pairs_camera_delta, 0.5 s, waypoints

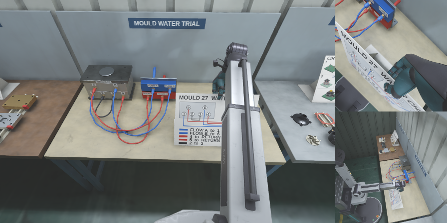R 253 -74 835, -6 99 12, -16 -12 98, 23, tips 15 28 122, 21 66 123, 4 67 123, -12 67 119, -28 69 108. Base. Camera 823, 0 -66 -75

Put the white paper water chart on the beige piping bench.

position x=+4 y=-72 z=-19 grip=+17 thumb thumb_x=+0 thumb_y=-8 thumb_z=+0 index index_x=+0 index_y=+9 index_z=+0 middle middle_x=+0 middle_y=+8 middle_z=+0 ring ring_x=+0 ring_y=+9 ring_z=+0 little little_x=+0 little_y=+9 little_z=-1 | base forward=+0 left=+0 turn_left=+0.0
